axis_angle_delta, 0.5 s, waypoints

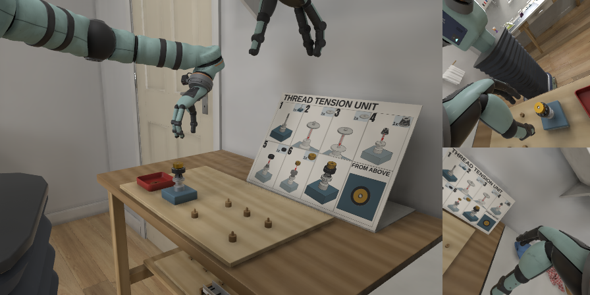R 510 38 382, 0 0 -100, 100 0 0, 81, tips 13 -10 103, 18 89 104, 3 89 105. L 455 424 189, 0 0 -100, 74 67 0, 50, tips 13 -8 104, 20 -70 105, 5 -70 105. Base. Camera 234 -437 367, 33 91 -24, 94 -35 -1

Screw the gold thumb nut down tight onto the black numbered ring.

done
